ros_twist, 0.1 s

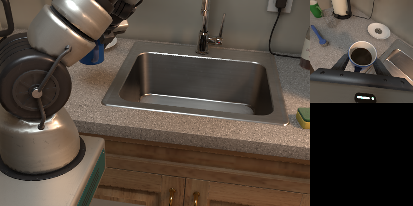R 548 77 301, 54 47 -70, 65 -76 -1, 78. Camera -523 -283 766, 85 12 -50, 16 -99 3

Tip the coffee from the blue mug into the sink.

twist: {linear: {x: 0.145, y: -0.166, z: -0.033}, angular: {x: -0.03, y: -0.07, z: -0.63}}
gripper: {position: 0.068}
